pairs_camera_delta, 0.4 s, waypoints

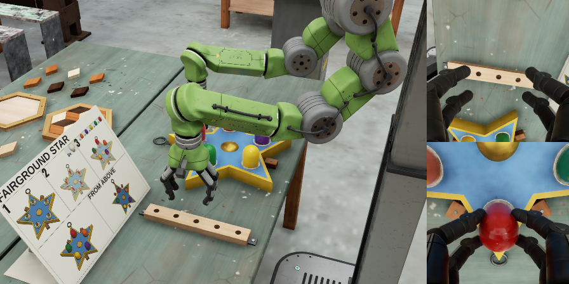R -51 -45 1567, 0 82 57, -34 53 -77, 30, tips 19 -22 146, 18 24 146, -18 25 146, -18 -22 146. L -56 124 1164, 0 82 57, -98 -12 17, 69, tips 19 42 147, 18 -43 147, -18 -42 147, -18 43 146. Base. Camera 941, 0 -82 -57

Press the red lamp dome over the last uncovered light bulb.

R: position x=+0 y=+5 z=+3 rotation rx=+0.0 ry=-0.1 rz=+0.1 grip=-15 thumb thumb_x=-2 thumb_y=+26 thumb_z=-12 index index_x=+2 index_y=-39 index_z=-20 middle middle_x=+2 middle_y=-39 middle_z=-20 ring ring_x=+2 ring_y=+36 ring_z=-18 | L: position x=+0 y=+0 z=+0 rotation rx=-0.1 ry=+0.0 rz=+0.0 grip=-1 thumb thumb_x=+0 thumb_y=+0 thumb_z=+0 middle middle_x=+0 middle_y=-1 middle_z=+0 ring ring_x=+0 ring_y=+0 ring_z=+0 | base forward=+0 left=+0 turn_left=+0.0
